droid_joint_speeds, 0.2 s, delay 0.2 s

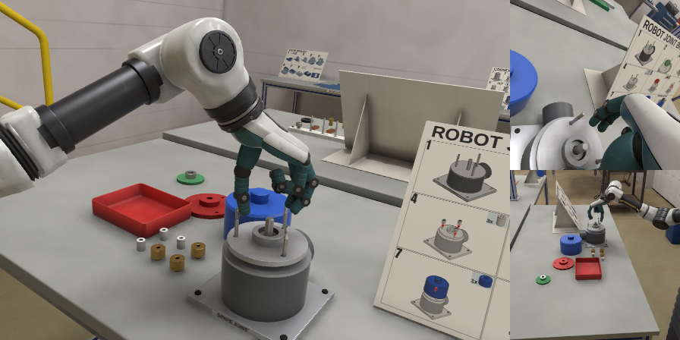R joints 37 51 77 33 -80 20, 517 -621 157, 1 0 -100, 84 -54 0, 56, tips 15 11 125, 24 82 126, 7 82 125, -10 40 66, -21 39 60. Torso joints 335. Base. Camera 79 -900 387, 77 54 -33, 60 -80 8

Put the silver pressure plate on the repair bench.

[-0.01, -0.01, -0.02, 0.00, 0.02, -0.01, 0.42, 0.000, 0.000, 0.000, 0.000, 0.000, 0.000, 0.000, 0.000, 0.000, 0.000, 0.000, 0.000, 0.000, 0.000, 0.000, 0.000, 0.000, 0.000, 0.00]
